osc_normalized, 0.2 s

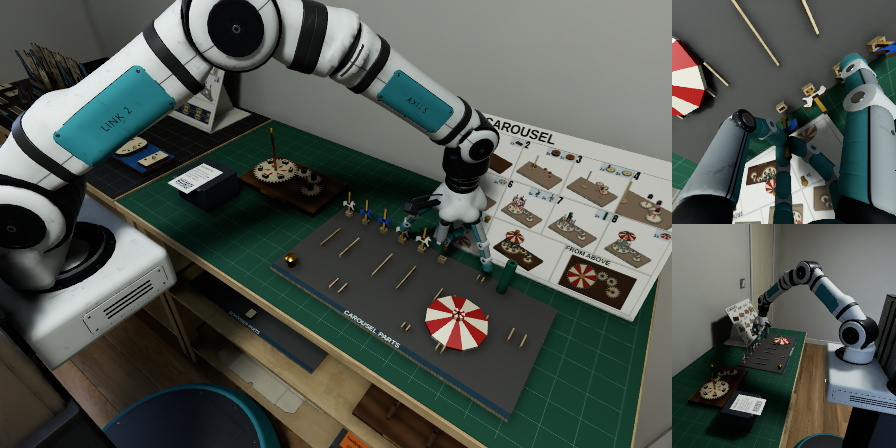R 613 -395 83, 14 0 -99, 99 -2 14, 2, tips 0 -9 132, 94 -31 142, 6 7 134, -6 7 133, -93 -31 143. Base. Camera -31 -570 644, 61 45 -65, 60 -80 1

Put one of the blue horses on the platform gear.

[-0.002, -0.001, 0.033, 0.000, 0.000, 0.000, 1.00, 0.000, 0.000, 0.000, -0.010, 0.004, 0.005, 0.000, 0.000, 0.000, 0.000, 0.000, 0.000, 0.008, 0.005, 0.005, 0.000, 0.000, 0.000]
